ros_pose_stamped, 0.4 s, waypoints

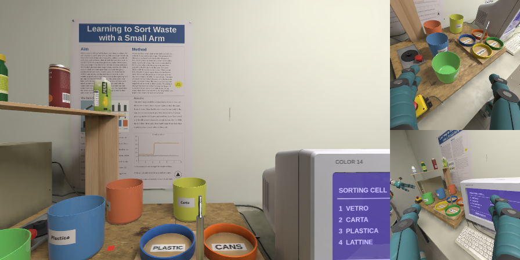R 346 -344 303, 54 84 -7, 83 -55 -14, 126, tips 0 -75 146, 12 74 147, -12 74 147. L 251 451 241, 74 -33 -59, -40 -92 0, 126, tips 0 75 145, 12 -74 147, -12 -74 147. Base. Head 14 0. Camera 196 21 318, 97 24 0, 24 -97 0
right_pose: {position: {x: 0.3465, y: -0.3437, z: 0.3033}, orientation: {x: -0.666, y: -0.305, z: -0.575, w: 0.365}}
right_gripper: {position: 0.1261}
right_thumb: {thumb_x: 0.0000, thumb_y: -0.0749, thumb_z: 0.1456}
right_index: {index_x: 0.0115, index_y: 0.0736, index_z: 0.1467}
right_middle: {middle_x: -0.0115, middle_y: 0.0736, middle_z: 0.1467}
left_pose: {position: {x: 0.2510, y: 0.4510, z: 0.2412}, orientation: {x: 0.873, y: -0.183, z: 0.442, w: 0.094}}
left_gripper: {position: 0.1261}
left_thumb: {thumb_x: 0.0000, thumb_y: 0.0751, thumb_z: 0.1454}
left_index: {index_x: 0.0115, index_y: -0.0741, index_z: 0.1465}
left_middle: {middle_x: -0.0115, middle_y: -0.0741, middle_z: 0.1465}
base: {forward: 0.0000, left: 0.0000, turn_left: 0.000}
head: {pan: 0.247, tilt: 0.001}

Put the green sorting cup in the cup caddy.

right_pose: {position: {x: 0.3459, y: -0.3430, z: 0.3037}, orientation: {x: -0.665, y: -0.308, z: -0.571, w: 0.370}}
left_pose: {position: {x: 0.2505, y: 0.4517, z: 0.2411}, orientation: {x: 0.873, y: -0.187, z: 0.441, w: 0.095}}
base: {forward: 0.0264, left: -0.0314, turn_left: 0.006}
